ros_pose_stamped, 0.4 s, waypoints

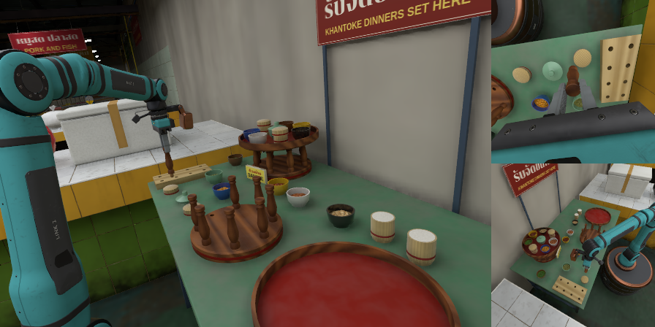R 466 480 198, -1 1 -100, 0 100 1, 25. Base. Camera 233 -664 465, 42 85 -31, 87 -48 -13
pose: {position: {x: 0.4659, y: 0.4802, z: 0.1982}, orientation: {x: 0.002, y: -1.000, z: -0.004, w: 0.003}}
gripper: {position: 0.0245}
base: {forward: 0.0000, left: 0.0000, turn_left: 0.000}

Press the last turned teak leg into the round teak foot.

pose: {position: {x: 0.4803, y: 0.3034, z: 0.1913}, orientation: {x: 0.002, y: -1.000, z: 0.000, w: 0.002}}
gripper: {position: 0.0000}
base: {forward: 0.0000, left: -0.0001, turn_left: 0.000}
